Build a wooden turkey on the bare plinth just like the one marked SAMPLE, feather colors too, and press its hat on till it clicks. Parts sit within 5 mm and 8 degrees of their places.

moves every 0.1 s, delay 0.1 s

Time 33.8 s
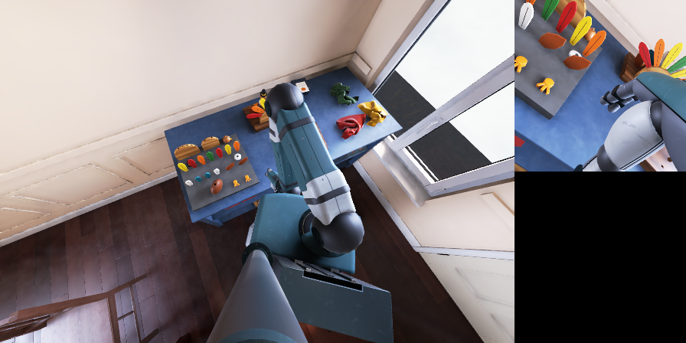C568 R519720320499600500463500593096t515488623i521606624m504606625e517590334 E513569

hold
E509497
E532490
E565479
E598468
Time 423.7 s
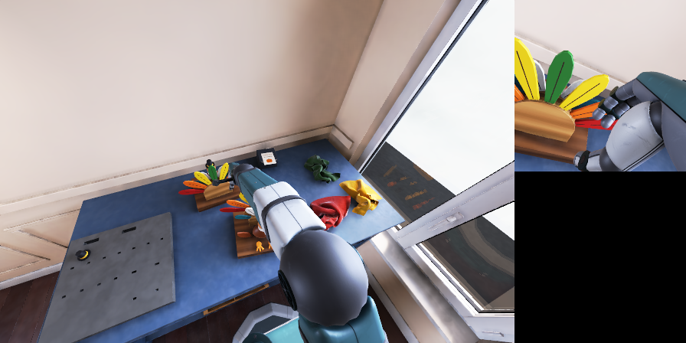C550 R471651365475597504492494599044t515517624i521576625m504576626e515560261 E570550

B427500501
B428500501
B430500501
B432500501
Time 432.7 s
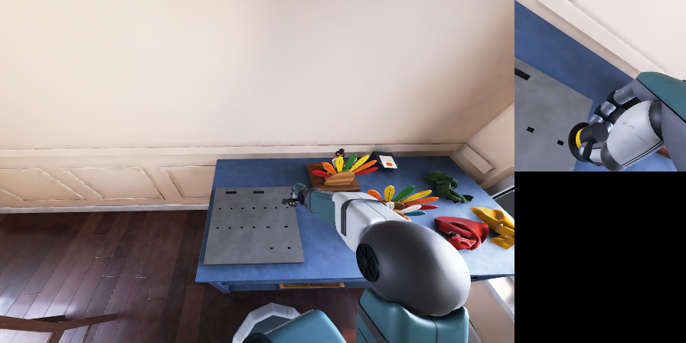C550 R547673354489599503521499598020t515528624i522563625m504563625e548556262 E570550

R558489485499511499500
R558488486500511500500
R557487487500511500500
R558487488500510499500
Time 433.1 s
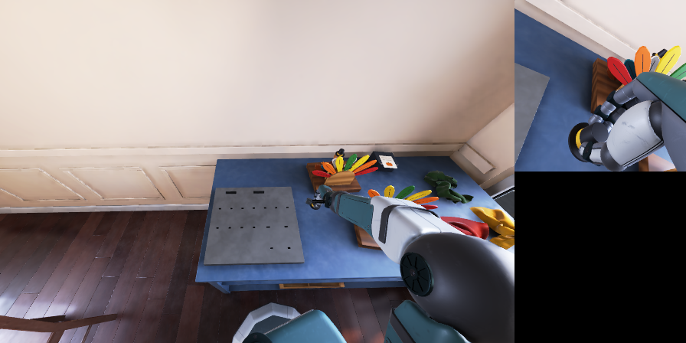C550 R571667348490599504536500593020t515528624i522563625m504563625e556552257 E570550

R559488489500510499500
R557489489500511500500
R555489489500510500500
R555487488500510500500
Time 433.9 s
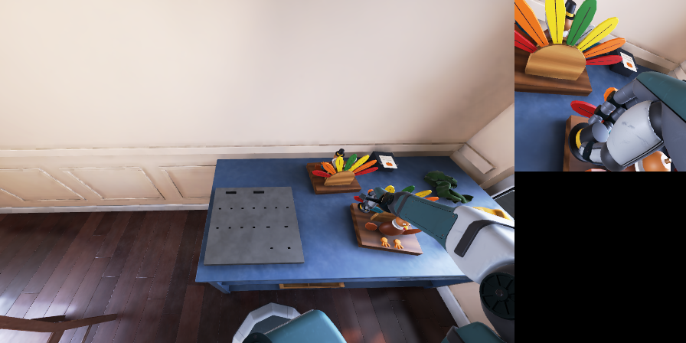C550 R618657338492599507563500578020t515528624i521563626m504563625e572552250 E570550

R555494489500509500500
R556495489500509500500
R556495489500509499500t501516496i499489497m501494498
R551498488500507499500t501514496i499490497m501495498
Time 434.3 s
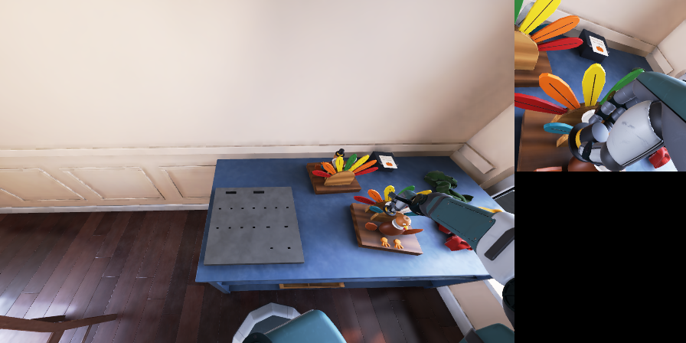C550 R641654334493599508573500568020t516528624i521564625m504563625e581556249 E570550

R542500489500506499500i499491497
R525501493t501516496i499490497
Ri499489497m500494498
Rt501517495i500488496
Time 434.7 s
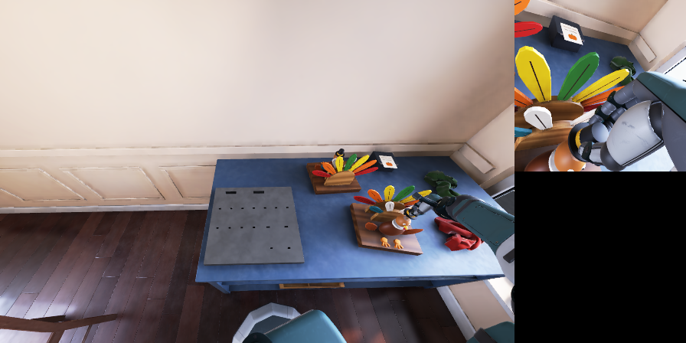C550 R655655331494599508578500563020t516528624i521564625m504563625e586560249 E570550

hold
R501500499500501500500
Rt501515496i499491497m501495498
R499503499t501514496
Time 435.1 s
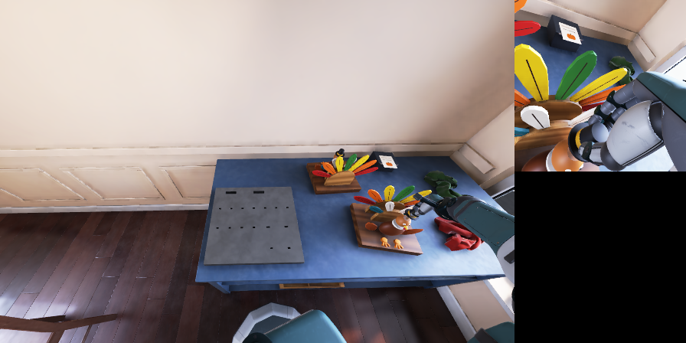C550 R656655331494599508578500563020t516528624i522563625m504563625e586559249 E570550

R499510497501500498500
R499512497
hold
hold
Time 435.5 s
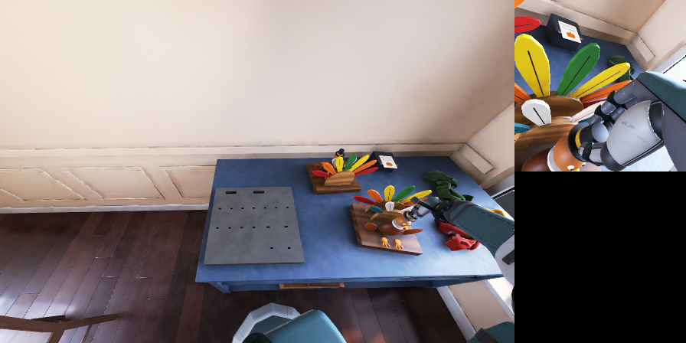C550 R655658330495599510578498563020t516528624i521563625m504563625e586560249 E570550

R500500500500500500500
hold
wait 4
R500501499499499500500
R499502499498498500500
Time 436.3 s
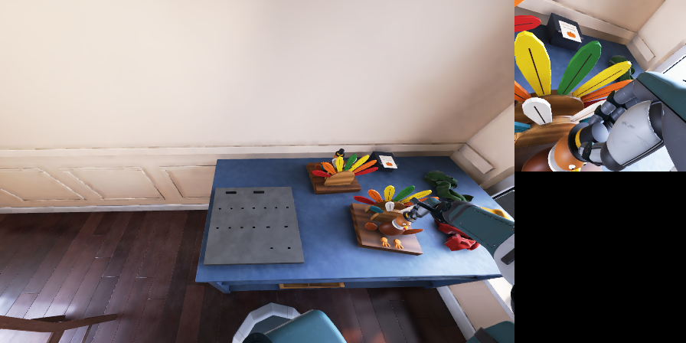C550 R655658330495599509577498563020t516528624i521563625m504563625e587560249 E570550

R499502500498498500500
R499503500
R500504499
R500504499
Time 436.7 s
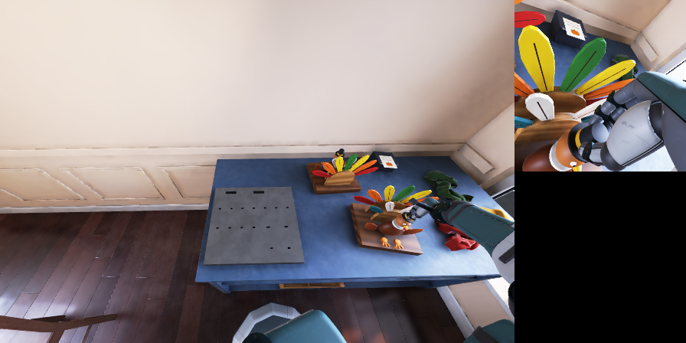C550 R655660329495600507576499565020t516528624i521563625m504563625e587561250 E570550

R500503499
R499503500
R500502500
hold
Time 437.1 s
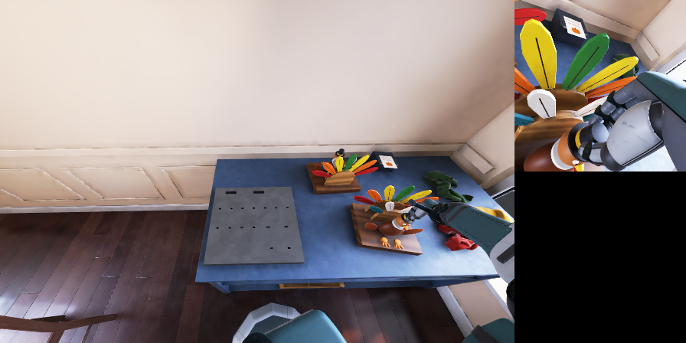C550 R655661329495600507576499565020t516528624i521563625m504563625e587561250 E570550

hold
hold
R500503500501500499500
R500506501
R500505501
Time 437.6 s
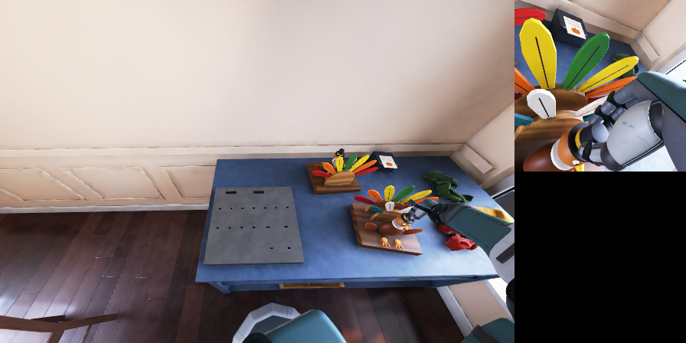C550 R655662330496600508576498565020t516528624i521563625m504563625e587562250 E570550

R500504500t501516496i499490497
Rt502518495i499489497m500494498
Rt502520494i499488496
R500503500
R500500500
R501496500
R501493500
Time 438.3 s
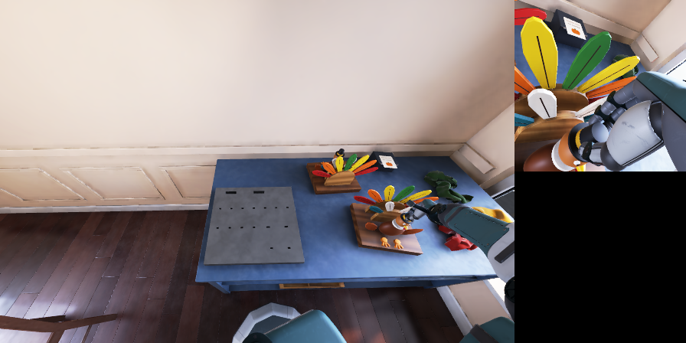C550 R655662330496600508576498565020t516528624i521563625m504563625e587561250 E570550

R500491499t501514496i499492497m500495498
hold
R501498500
Rm501495498
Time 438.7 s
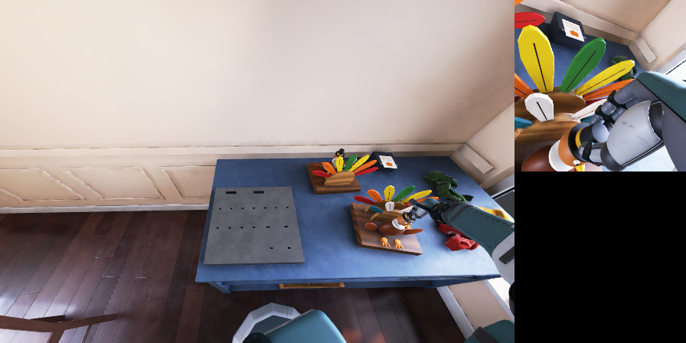C550 R655659330496600508576498565020t516528624i521564625m503563625e587561250 E570550

R500500500
hold
R499504499
R499508499500499499500
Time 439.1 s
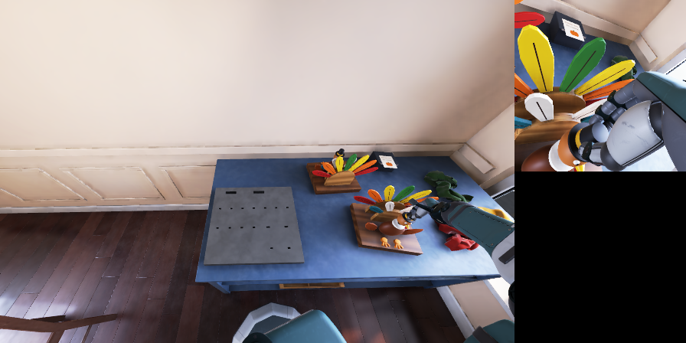C550 R655660330496600508576498565021t516528624i521564625m504563625e587561250 E570550

R499507499
R499504500t501515496i500490497
hold
Rt501516496
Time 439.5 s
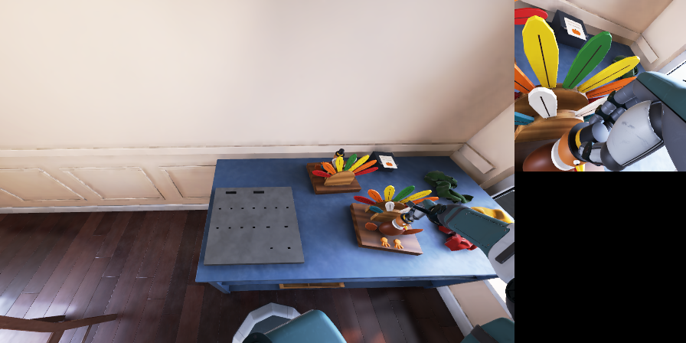C550 R655662330497600508576497565020t516528624i521564625m504563625e587561250 E570550

Ri499489497m500494498
hold
Rt501512497i499492498m500495498
Rt500504499i500497499m500499499
Rt500499500i500501500m500501500
Rt500497500i500503500m500503500
Rt500495500i500505500m501505500
Rt500486500i500514500m501511500
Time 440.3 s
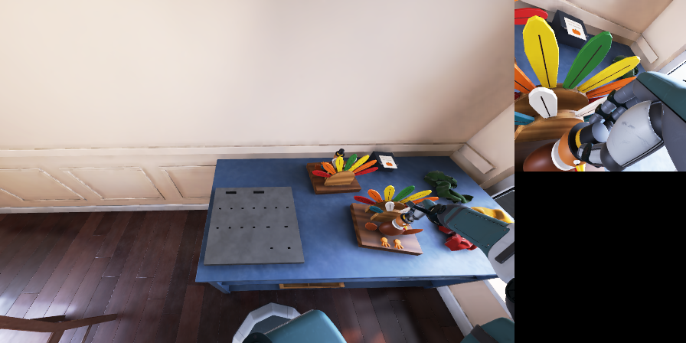C550 R655662329496600508576498565027t515525624i521567625m504566625e587561250 E570550

Rt500489500m500514500
Rt500493500i500508500m500510500
Rt500499500
hold
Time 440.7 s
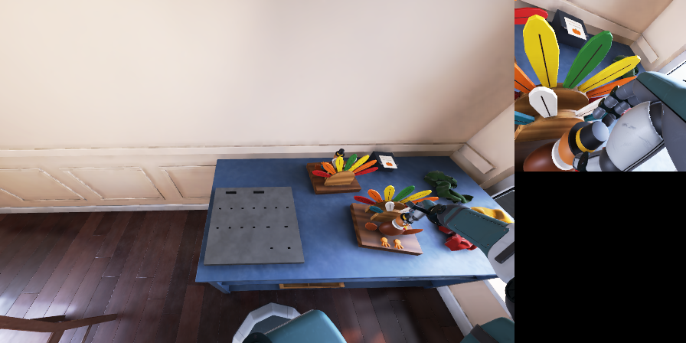C550 R655662329497600508576498565049t515515624i522578626m504579625e587561250 E570550

R500498500
R501491500
R501483499
R500476497500499499500
R497473493
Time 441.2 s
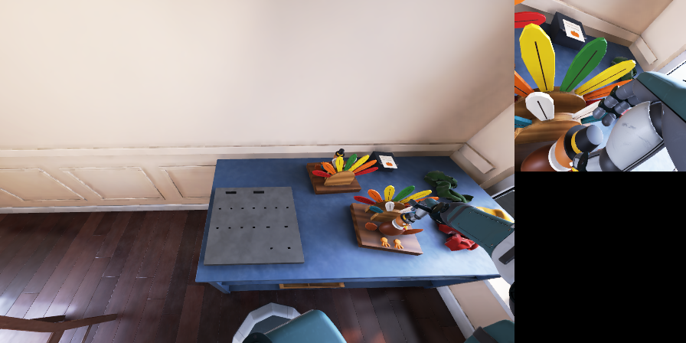C550 R655657329497600508576497565049t515515624i522578626m504579625e586558248 E570550

R491472482499498498500
R485474470498498497500m500499500
R483477463498498497500
R483478462498498497500
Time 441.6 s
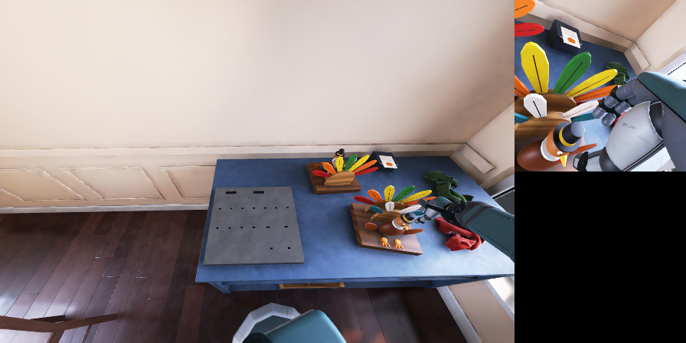C550 R651646320500600507574495568048t515515624i522578626m504579625e578548239 E570550

R486480467498498498500
R489481473498499499500
R495489484
R499496495499500500500
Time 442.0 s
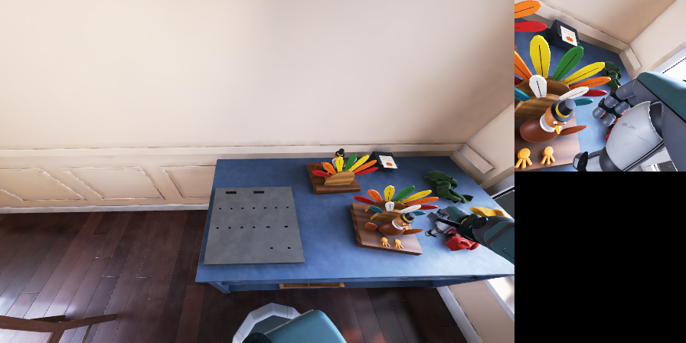C550 R645637307504600505572494569048t515515624i522578626m504578625e571540230 E570550

hold
hold
R500500499
hold
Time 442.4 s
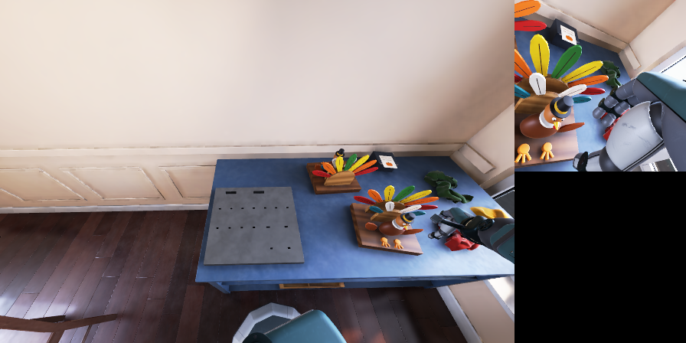C550 R645637307504600504572495569048t515515624i522578626m504578625e571540230 E570550

hold
hold
hold
hold
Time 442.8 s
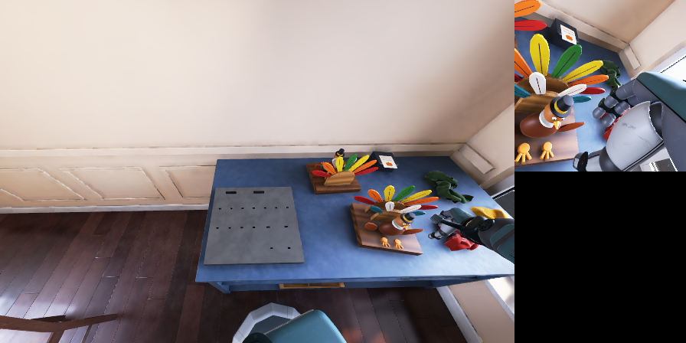C550 R645637307504600504572495569048t515515624i522578626m504578625e571540230 E570550

hold
hold
hold
hold
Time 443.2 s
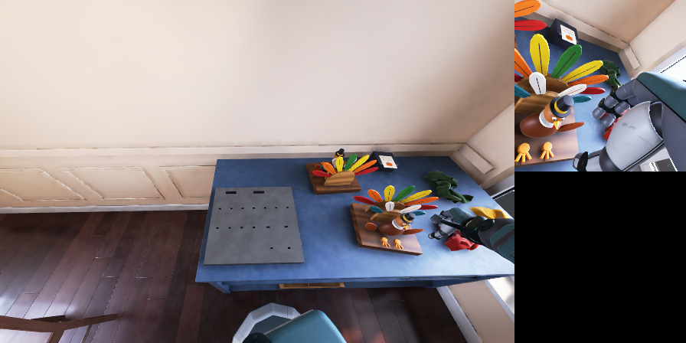C550 R645637307504600504572495569048t515515624i522578626m504578625e571540230 E570550

done
